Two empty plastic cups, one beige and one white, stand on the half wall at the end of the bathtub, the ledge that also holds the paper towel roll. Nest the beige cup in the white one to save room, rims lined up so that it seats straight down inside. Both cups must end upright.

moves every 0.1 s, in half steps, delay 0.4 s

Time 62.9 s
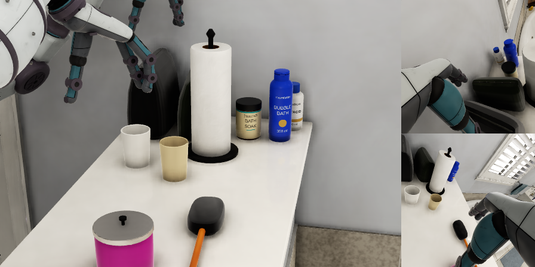C522 R455595540500600500585500553119t521487652i530630654m506630655e398588427 L467598687500600500415500447119t521513652i530370654m506370654e374630693

hold
R504504509t500503501i500497501m500496500
R510512522t500507501i500493501m500493500
R517522545t500510501i500490501m500490500
R526532565t500510500i500490500m500490500
R531540582t500505500i500497500m500495500
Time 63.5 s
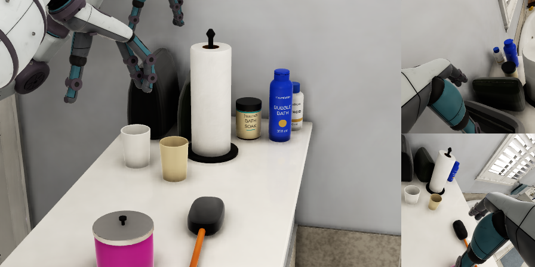C522 R455595541500600500585500553119t521487652i530629654m506629654e398587427 L467598687500600500415500447119t521513652i530370654m506370654e374630693

R534546592t500505500i500496500m500495500
R537546595t500504501i500498500m500499500
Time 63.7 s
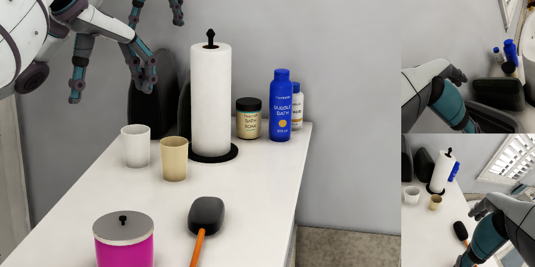C522 R456597544500600500585500553108t521494653i530621655m506623654e399585429 L467598686500600500415500447119t521513652i530370654m506370654e374630693

R539544594t500513501i500492501m500496500
R540544592t500501500i500500499m500498500
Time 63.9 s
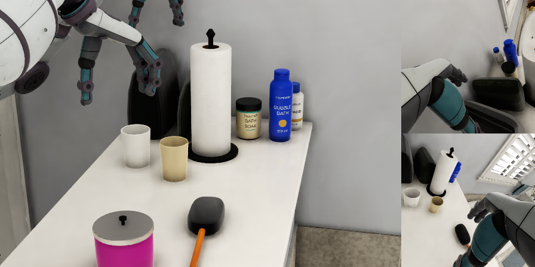C522 R459601552499600499585501553098t522499653i530617655m506618654e401580434 L467598686500600500415500447119t521513652i530370654m506370654e374630693

R539546594t500503500i500498500m500498500
R541552595t500494499i500502499
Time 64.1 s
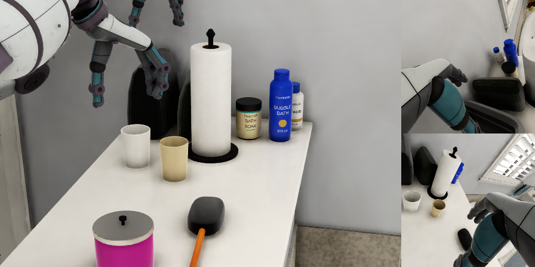C522 R463606562499600499585501553094t522501653i530615655m506616654e404574441 L467598687500600500415500447119t521513652i530370654m506370654e374630693

R544556596i500501500e563492580
R543562593e582516573
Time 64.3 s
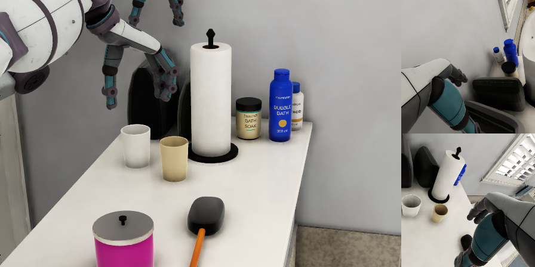C522 R467610571499600499585501553085t522507654i530612655m506614654e407570449 L467598687500600500415500447119t521513652i530370654m506370654e374630693

R539570590e587528569
R534572579e581534561
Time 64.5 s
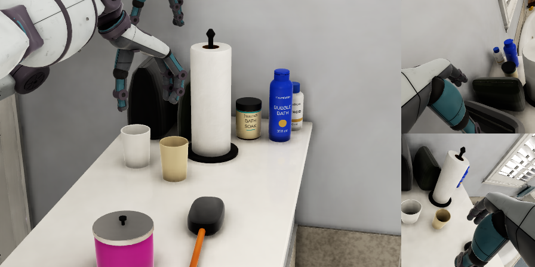C522 R471615581499600499585501553088t522505654i530613655m506614654e411566458 L467598686500600500415500447119t521513652i530370654m506370654e374630693

R529572566e568536551
R521562548e558540534
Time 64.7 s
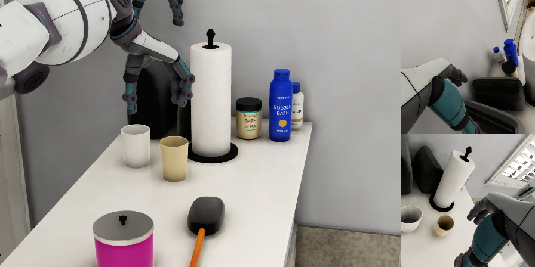C522 R475621591499600499585501553091t521502653i530614655m506614654e419567466 L467598687500600500415500447119t521513652i530370654m506370654e374630693

R511548530e542532521
R506528515e524520509
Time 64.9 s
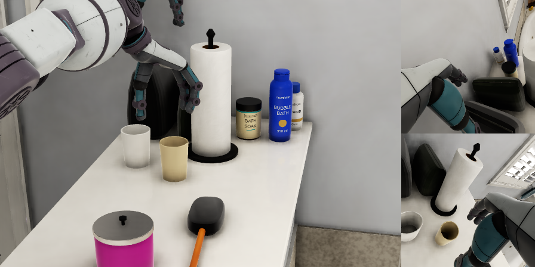C522 R479629599499600499585501553092t521502653i530614655m506614654e427570473 L467598687500600500415500447119t521513652i530370654m506370654e374630693

hold
R500502500
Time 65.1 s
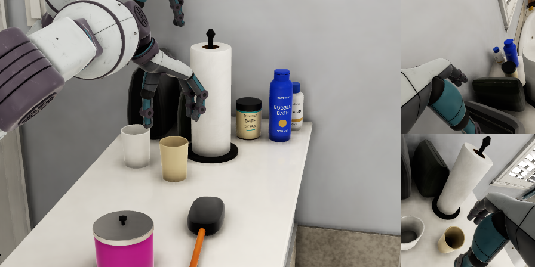C522 R481635605499600499585501553092t521502653i530614655m506614654e433573478 L467598687500600500415500447119t521513652i530370654m506370654e374630693

hold
hold
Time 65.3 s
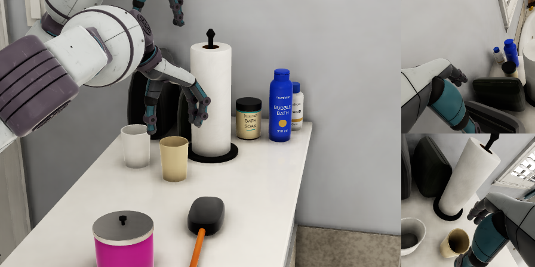C522 R482639607500600499585501553092t521502653i530614655m506614654e436575479 L467598687500600500415500447119t521513652i530370654m506370654e374630693

R500516500t500503500i500498500m500498500
R498534501t500506500i500495500m500495500
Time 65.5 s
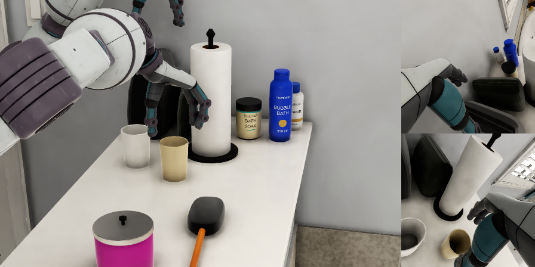C522 R482639607500600500585500553092t521502653i530614655m506614654e436576479 L467598687500600500415500447119t521513652i530370654m506370654e374630693

R498552501m500495500
R500558500t500504500i500495500m500496500
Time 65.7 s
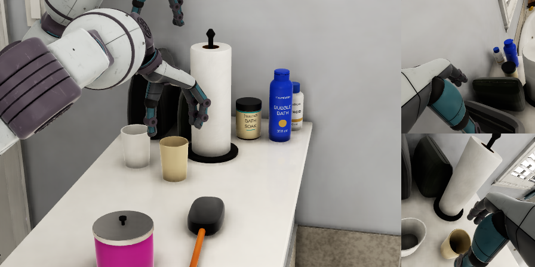C522 R481639607500600500585500553092t521502653i530614655m506614654e436576479 L467598687500600500415500447119t521513652i530370654m506370654e374630693

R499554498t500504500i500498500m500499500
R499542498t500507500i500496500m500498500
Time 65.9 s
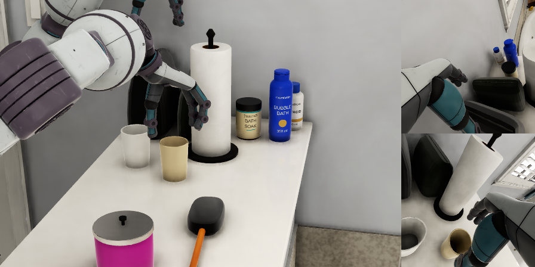C522 R481642607500600500585500553087t522504653i530612655m506612654e436576479 L467598687500600500415500447119t521513652i530370654m506370654e374630693

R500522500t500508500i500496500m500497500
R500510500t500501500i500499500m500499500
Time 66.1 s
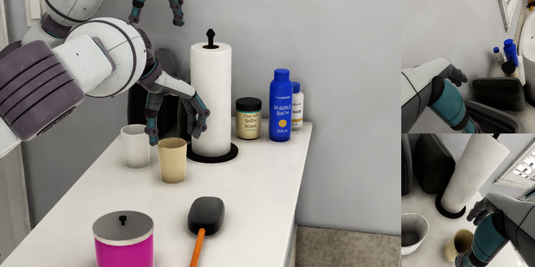C522 R481648607500600500585500553081t522507653i530609655m506609654e437577479 L467598687500600500415500447119t521513652i530370654m506370654e374630693

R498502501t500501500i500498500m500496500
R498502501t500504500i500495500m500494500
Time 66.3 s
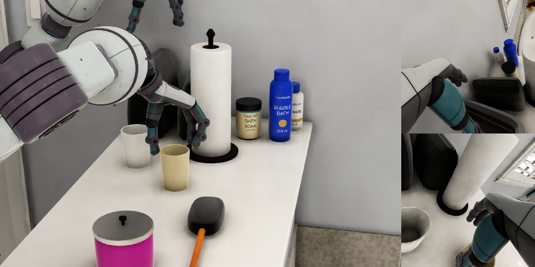C522 R481652607500600500585500553077t522510653i530607655m506608655e438578480 L467598687500600500415500447119t521513652i530370654m506370654e374630693

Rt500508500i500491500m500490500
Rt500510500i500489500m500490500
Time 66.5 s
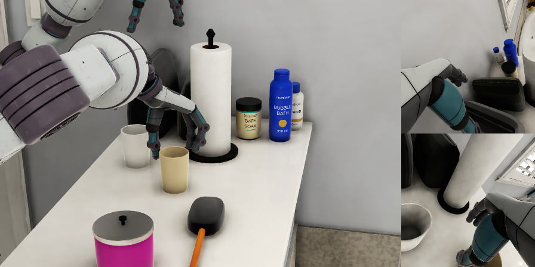C522 R481654607500600500585500553071t522514653i530605655m506606655e438578480 L467598687500600500415500447119t521513652i530370654m506370654e374630693

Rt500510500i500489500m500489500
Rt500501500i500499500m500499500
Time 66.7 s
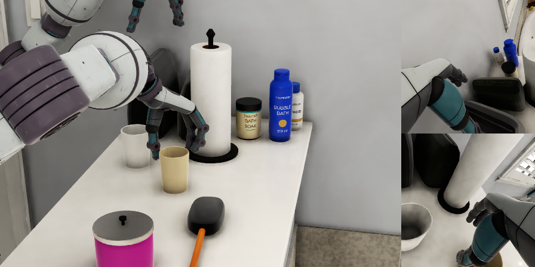C522 R481654607500600500585500553066t522516653i530602655m506602655e438578480 L467598687500600500415500447119t521513652i530370654m506370654e374630693

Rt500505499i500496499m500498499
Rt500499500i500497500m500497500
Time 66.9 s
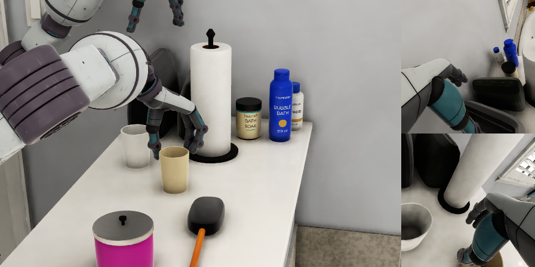C522 R481654607500600500585500553056t522520653i530596655m506597655e439578480 L467598687500600500415500447119t521513652i530370654m506370654e374630693

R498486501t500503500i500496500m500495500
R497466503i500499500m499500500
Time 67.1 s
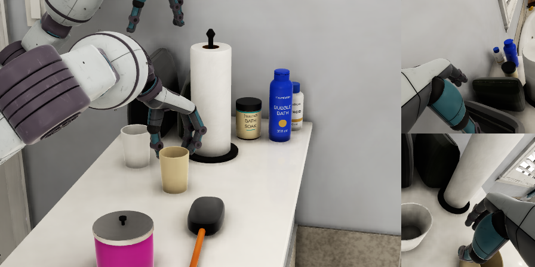C522 R481654607500600500585500553048t522524653i530593655m506593655e439578480 L467598687500600500415500447119t521513652i530370654m506370654e374630693

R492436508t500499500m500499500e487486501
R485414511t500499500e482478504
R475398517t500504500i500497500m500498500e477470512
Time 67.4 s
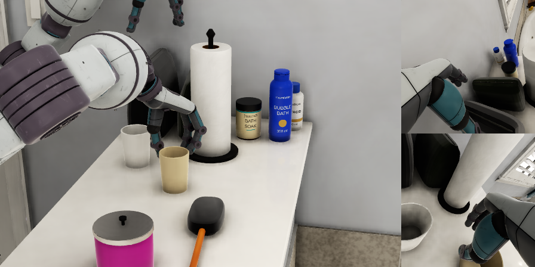C522 R481654607500600500585500553044t522525653i530589654m506591654e438578480 L467598687500600500415500447119t521513652i530370654m506370654e374630693

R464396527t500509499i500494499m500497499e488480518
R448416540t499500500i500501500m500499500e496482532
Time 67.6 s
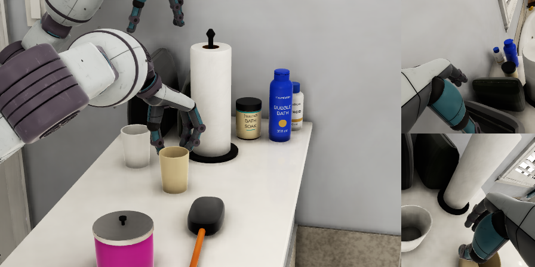C522 R481650607500600500585500553042t522527653i530589654m506590654e437577480 L467598687500600500415500447119t521513652i530370654m506370654e374630693

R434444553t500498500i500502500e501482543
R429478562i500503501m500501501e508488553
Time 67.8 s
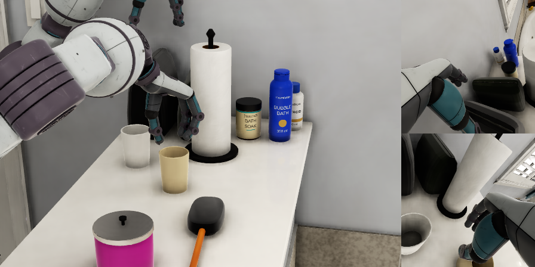C522 R478637609500600500585500553042t522526653i530588654m506589654e435574480 L467598686500600500415500447119t521513652i530370654m506370654e374630693

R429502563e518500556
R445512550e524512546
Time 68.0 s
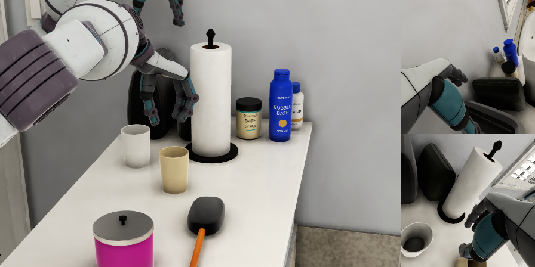C522 R475630611500600500585500553034t522531653i530585654m506587654e434573483 L467598686500600500415500447119t521513652i530370654m506370654e374630693

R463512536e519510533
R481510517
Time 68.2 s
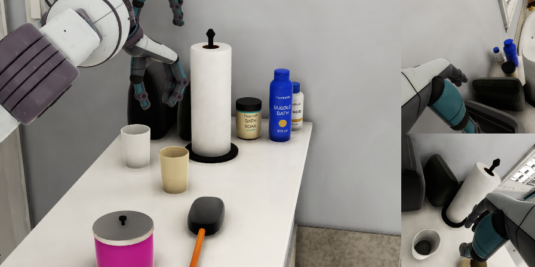C522 R468625617500600500585500553039t521528653i530588654m506588654e435571488 L467598686500600500415500447119t521513652i530370654m506370654e374630693

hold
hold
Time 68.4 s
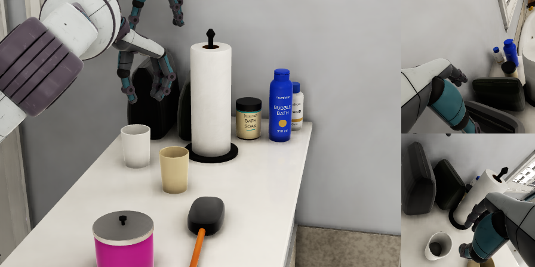C522 R460625623500600500585500553040t522528653i530588655m506588655e437571493 L467598687500600500415500447119t521513652i530370654m506370654e374630693

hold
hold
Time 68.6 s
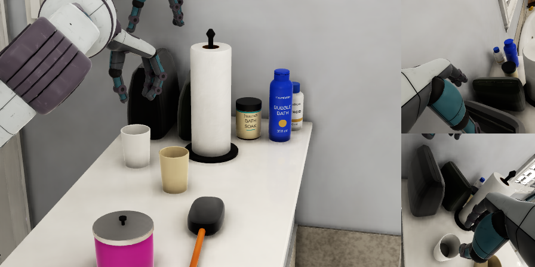C522 R457627626500600500585500553040t522528653i530588655m506588655e438572496 L467598687500600500415500447119t521513652i530370654m506370654e374630693

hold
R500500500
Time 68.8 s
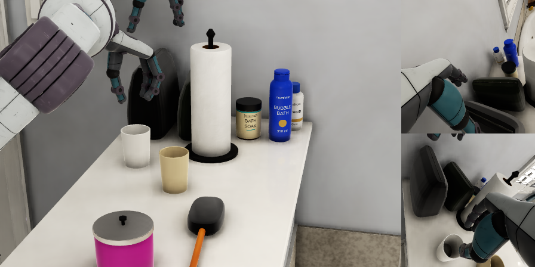C522 R457627626500600500585500553040t522528653i530588655m506588655e438572496 L467598687500600500415500447119t521513652i530370654m506370654e374630693

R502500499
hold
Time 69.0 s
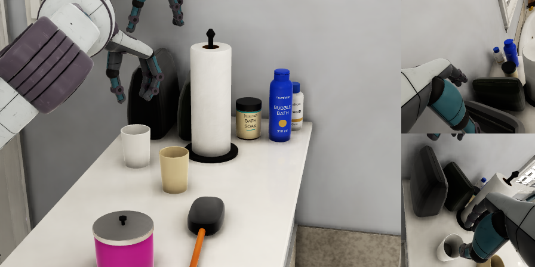C522 R457627626500600500585500553040t522528653i530588655m506588655e438572496 L467598687500600500415500447119t521513652i530370654m506370654e374630693

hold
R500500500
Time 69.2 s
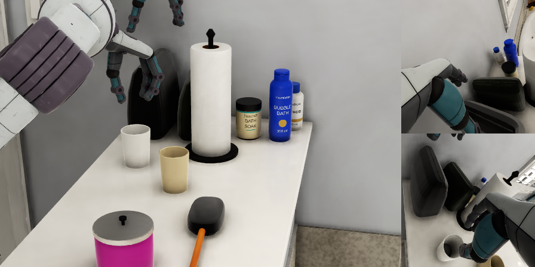C522 R457627626500600500585500553040t522528653i530588655m506588655e438572496 L467598687500600500415500447119t521513652i530370654m506370654e374630693

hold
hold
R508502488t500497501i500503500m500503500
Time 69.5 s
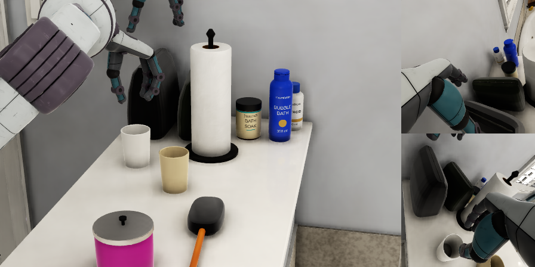C522 R457627626500600500585500553040t522528653i530588655m506588655e438572496 L467598687500600500415500447119t521513652i530370654m506370654e374630693

R519504472t500494501i500506500m500506500
R532506449t500491500i500509500m500509500
R540508430t500489500i500510500m500510500e509534435
R547510418t500489500i500511500m500511500
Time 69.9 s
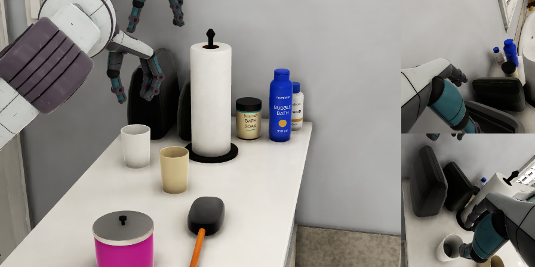C522 R457627626500600500585500553041t522527653i530589655m506589655e438572495 L467598687500600500415500447119t521513652i530370654m506370654e374630693

R554514413t500489500i500511500m500511500
R556522413t500489500i500511500m500511500
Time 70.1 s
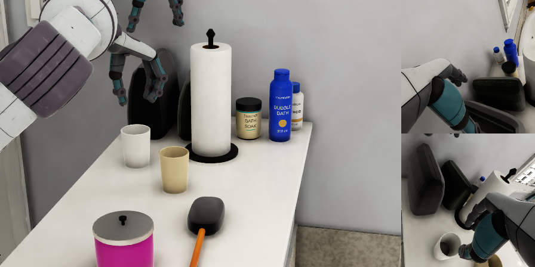C522 R460628621500600500585500553052t522522654i530594655m506594655e438574490 L467598687500600500415500447119t521513652i530370654m506370654e374630693

R557528414t500490500i500509500m500509500e506556423
R552534425
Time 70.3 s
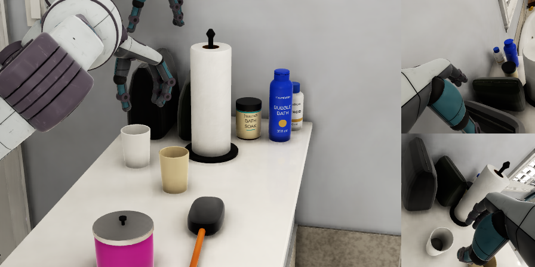C522 R467629611500600500585500553069t521513654i530603655m506603655e439578482 L467598687500600500415500447119t521513652i530370654m506370654e374630693

R547536438
R533532460
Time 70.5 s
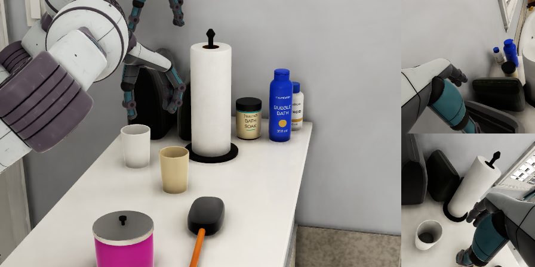C522 R471631604500600500585500553080t521508654i530608655m506608655e440583474 L467598687500600500415500447119t521513652i530370654m506370654e374630693

R518524477 L499500503
R508514492
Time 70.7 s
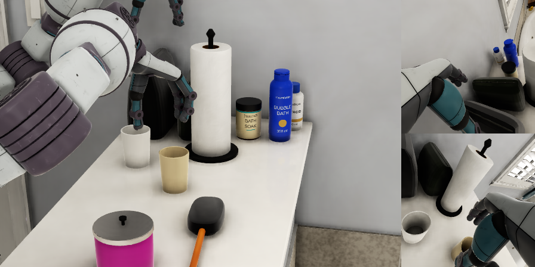C522 R477634596500600500585500553090t521503654i530613655m506613655e440589467 L467598687500600500415500447119t521513652i530370654m506370654e374630693

hold
hold
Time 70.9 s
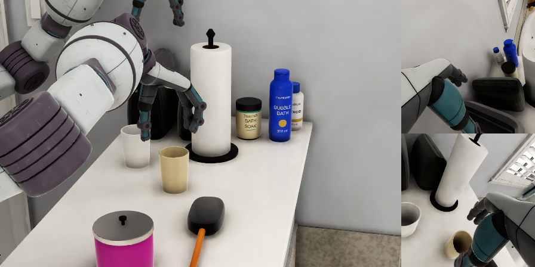C522 R481637591500600500585500553091t521502654i530614655m506614655e440593463 L467598686500600500415500447119t521513652i530370654m506370654e374630693

hold
hold
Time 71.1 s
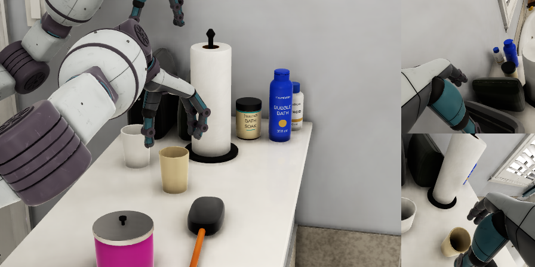C522 R481639590500600500585500553091t521502654i530614655m506614655e441594461 L467598687500600500415500447119t521513652i530370654m506370654e374630693

hold
R498498501
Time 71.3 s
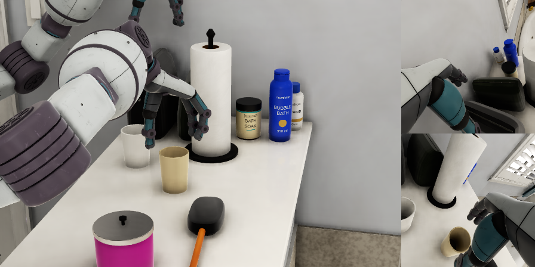C522 R482639590500600500585500553091t521502654i530614655m506614655e441594462 L467598687500600500415500447119t521513652i530370654m506370654e374630693

hold
hold
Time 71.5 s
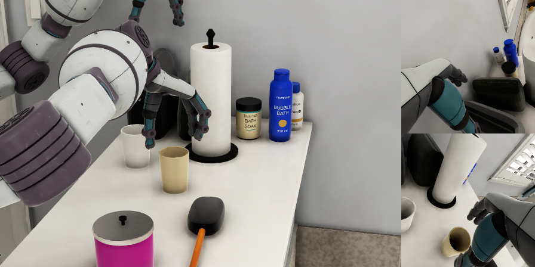C522 R482639590500600500585500553091t521502654i530614655m506614655e441594462 L467598687500600500415500447119t521513652i530370654m506370654e374630693

R498500501
hold
hold
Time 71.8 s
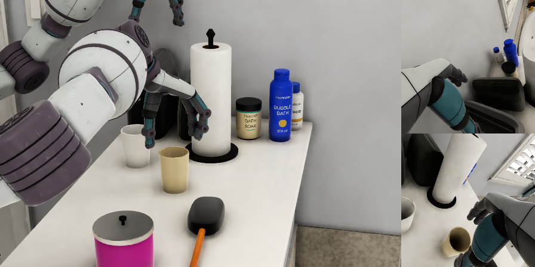C522 R481639590500600500585500553091t521502654i530614655m506614655e441594462 L467598687500600500415500447119t521513652i530370654m506370654e374630693

R501516502t500502500i500498500m500497500
R501532502t500503500i500496500m500495500
R501552502t500503500e513522499
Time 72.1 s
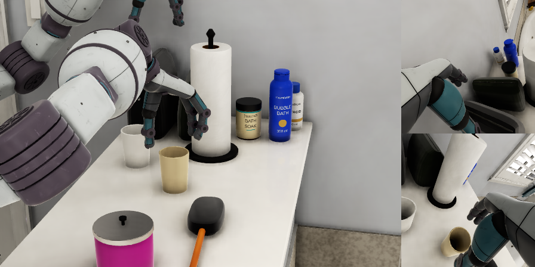C522 R481639590500600500585500553091t521502654i530614655m506614655e441593462 L467598687500600500415500447119t521513652i530370654m506370654e374630693

R499560503t500503500i500496500m500496500
R501556502t500503500i500497500
